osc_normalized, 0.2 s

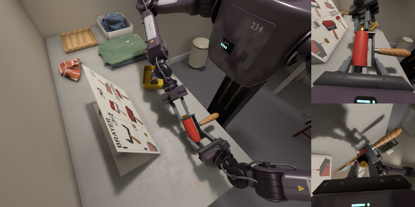R 333 38 134, 1 87 -50, -86 26 43, 29. L 321 132 81, 0 -91 -42, -100 0 0, 65. Camera 604 258 669, -30 -50 -81, -87 49 1

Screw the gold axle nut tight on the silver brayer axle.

[0.002, -0.001, 0.002, -0.012, -0.574, 0.329, 0.48, 0.000, 0.000, 0.000, 0.000, 0.000, 0.000, 0.55]
